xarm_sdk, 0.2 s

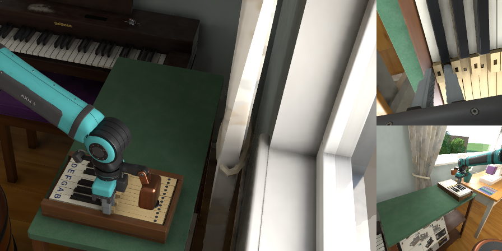R 626 -373 69, 0 0 -100, 37 93 0, 17. Camera 577 -1300 1137, 18 74 -65, 98 -17 9
arm.set_servo_cartesian([626.4, -373.0, 69.2, -179.9, -0.1, 158.2])
arm.set_gripper_position(129)

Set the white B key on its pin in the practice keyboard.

arm.set_servo_cartesian([626.6, -373.0, 74.5, -180.0, 0.0, 158.1])
